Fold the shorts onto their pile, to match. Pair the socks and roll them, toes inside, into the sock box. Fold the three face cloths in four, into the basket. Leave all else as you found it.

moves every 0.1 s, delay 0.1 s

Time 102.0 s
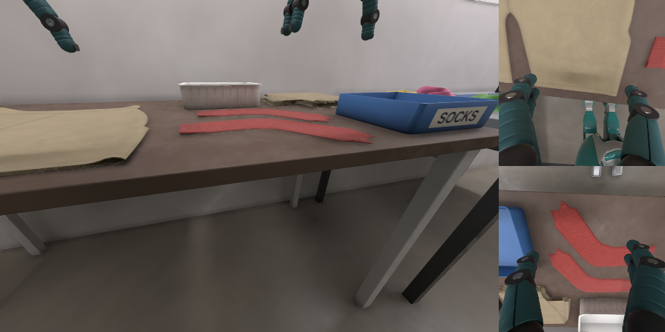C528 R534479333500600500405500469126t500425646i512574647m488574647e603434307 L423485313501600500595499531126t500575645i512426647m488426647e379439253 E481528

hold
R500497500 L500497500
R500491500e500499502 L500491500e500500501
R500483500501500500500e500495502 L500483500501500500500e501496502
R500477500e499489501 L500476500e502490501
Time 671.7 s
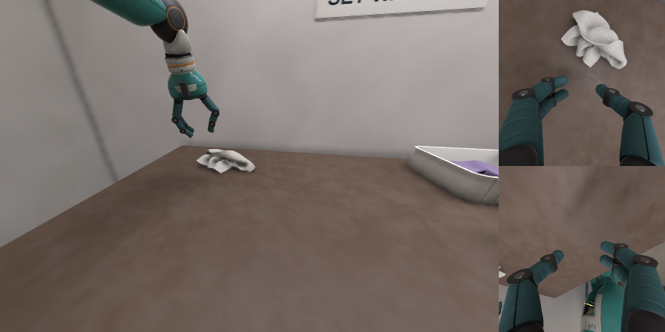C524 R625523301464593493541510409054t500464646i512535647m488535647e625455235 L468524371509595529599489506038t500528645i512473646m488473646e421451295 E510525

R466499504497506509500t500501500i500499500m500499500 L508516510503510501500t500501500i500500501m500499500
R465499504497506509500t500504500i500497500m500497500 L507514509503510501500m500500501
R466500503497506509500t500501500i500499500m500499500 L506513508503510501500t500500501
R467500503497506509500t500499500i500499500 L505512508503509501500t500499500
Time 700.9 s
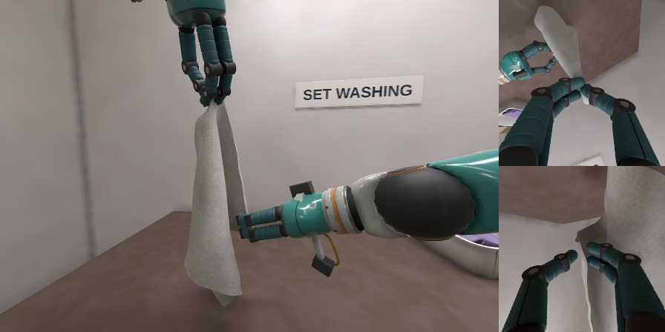C505 R501531326427534559438500422011t500486644i512514646m488515646e607486259 L485474319504587550428468562000t500507643i512496645m488492646e416409259 E508505

Rt500508497i500494498m500493498
Rt500500501i500499500m500499500
Rt500503499i500497499m500497499
Rt500507497i500493498m500494498
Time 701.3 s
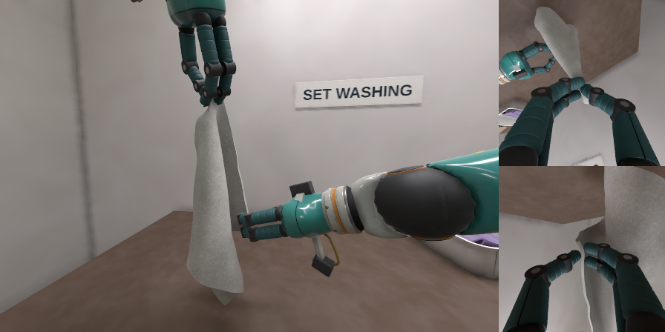C505 R501531326427534559438500422005t500489644i512511645m488511645e607486259 L485474319504587550428468562000t500507643i512496645m488492646e416409259 E508505

Rt500513494i500490496m500490496
hold
Ri500492497
hold
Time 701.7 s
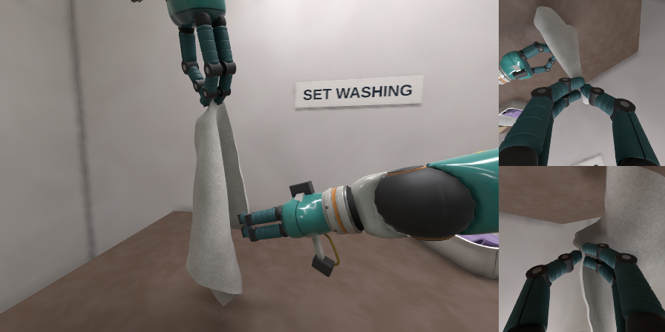C505 R501531326427534559438500422000t500492643i512509645m488508644e607486259 L485474319504587550428468562000t500507643i512496645m488492646e416409259 E508505

hold
hold
hold
hold
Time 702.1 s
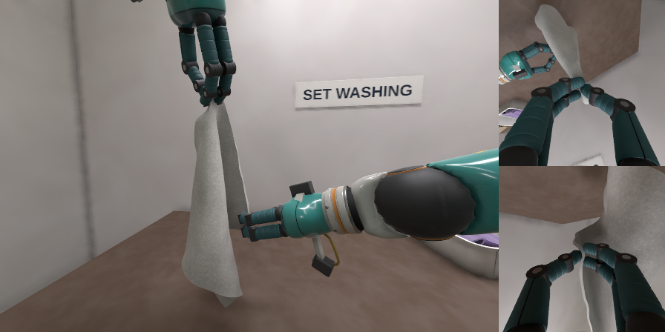C505 R501531326427534559438500422000t500492643i512509645m488508644e607486259 L485474319504587550428468562000t500507643i512496645m488492646e416409259 E508505

hold
hold
hold
hold
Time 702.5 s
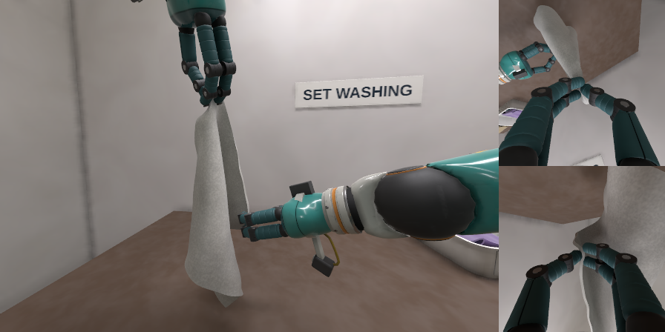C505 R501531326427534559438500422000t500492643i512509645m488508644e607486259 L485474319504587550428468562000t500507643i512496645m488492646e416409259 E508505

hold
hold
hold
hold
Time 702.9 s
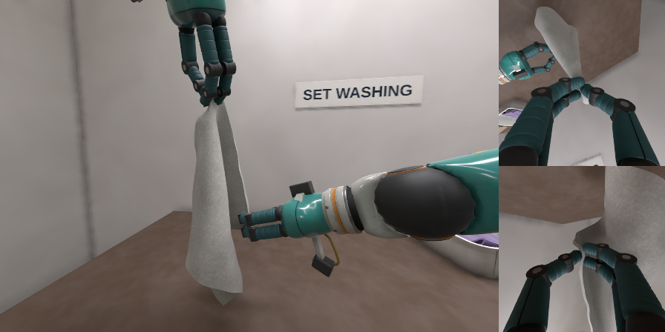C505 R501531326427534559438500422000t500492643i512509645m488508644e607486259 L485474319504587550428468562000t500507643i512496645m488492646e416409259 E508505

hold
hold
hold
hold
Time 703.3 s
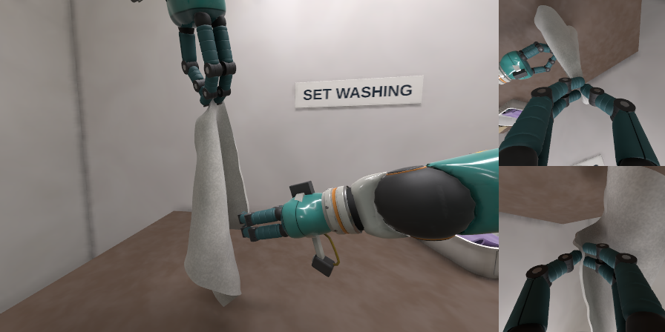C505 R501531326427534559438500422000t500492643i512509645m488508644e607486259 L485474319504587550428468562000t500507643i512496645m488492646e416409259 E508505

hold
hold
hold
R504499500499498497500 L499500501500504498500
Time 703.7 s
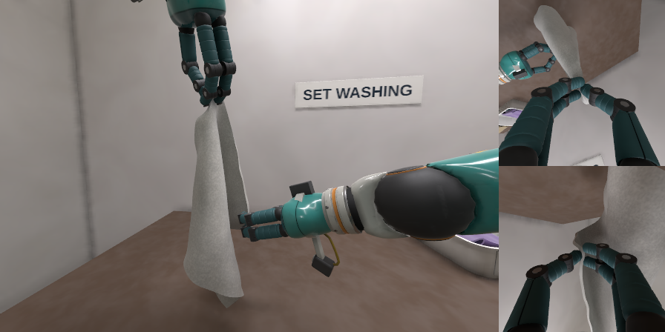C505 R501531326427534559438500422000t500492643i512509645m488508644e607486259 L485474319504587550428468562000t500507643i512496645m488492646e416409259 E508505

R508497500497496494500 L498500502499508496500
R511495501497496493500 L496500502498509495500
R513495500497496493500i500491497 L496501503498509495500t500497499
R515494500496496493500 L497501504499510495500
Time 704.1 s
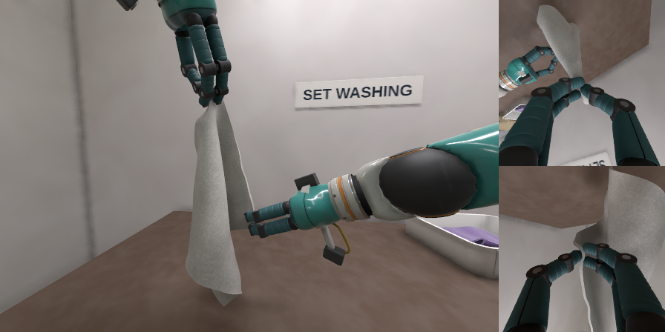C505 R506529326427543553442503418000t500492643i512509645m488508644e607473260 L484474320516587547435474571000t500507643i512496645m488492646e409413260 E508505

R516492500496495493500 L497501504499510495500
R517491500497495493500 L496502504499510495500
R518491499497496493500m500492497 L496503504498509495500
R519490499497496493500 L496503505498509495500
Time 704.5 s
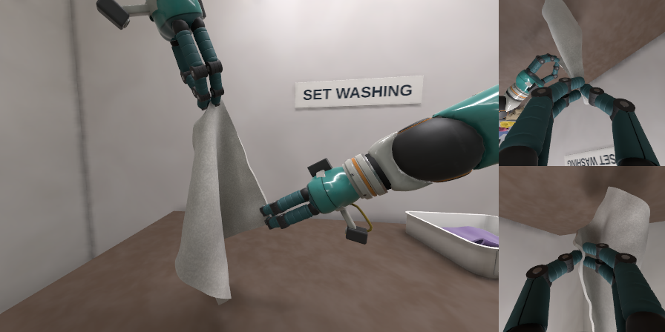C505 R513526326428552546448504415000t500492643i512509645m488508644e606457258 L483475321528586542444480580000t500506643i512496645m488492646e401419261 E508505

R520489499497495492500 L497503506499509495500
R520488499496495492500t500510496 L497504506499509495500t500497499
R519487500496496493500 L498505505498510495500
R519486499497496493500 L498507506498510495500
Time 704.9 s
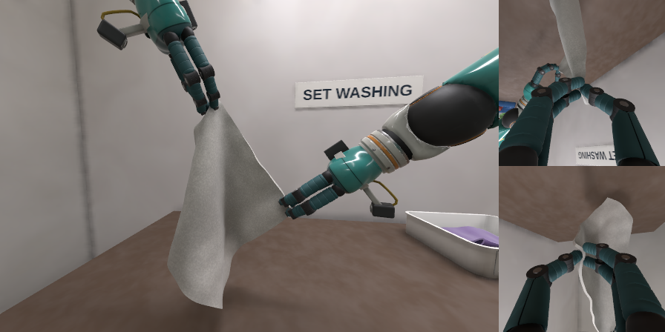C505 R522520325432562539454505411000t500493643i512509646m488508645e602442255 L482476324540585535455485588000t500506643i512496645m488492646e396425262 E508505

R520485499497496493500i500490496 L499507506499509495500i500501500
R519484499497496493500t500510496m500492497 L500507506499509495500
R518484499497495493500 L500508506499509496500
R518483500497495493500i500490496 L501509507498509496500
